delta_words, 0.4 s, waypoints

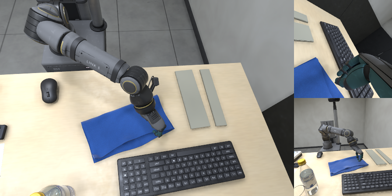R 74 612 189, 1 100 0, 62 0 -78, 4, tips 13 31 104, 17 47 105, 3 47 105. Camera 1537, 7 89 45, 100 -7 0

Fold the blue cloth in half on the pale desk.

R left 111 up 13 near 45 cw 28 open 1t500500500i500500500m500500500
